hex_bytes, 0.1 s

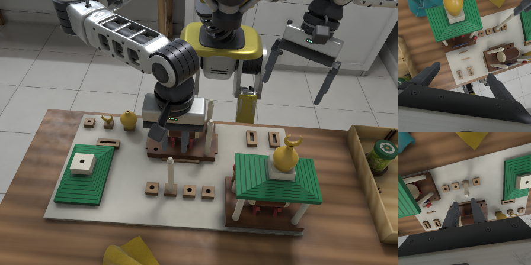R -20 516 405, 0 100 0, -100 0 4, 29. L 229 444 521, -19 94 -29, -85 0 53, 110. Base. Camera 701, 5 76 65, 100 -6 0

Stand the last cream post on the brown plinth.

81E81B85F800800800BD8800800800800800800012800800800
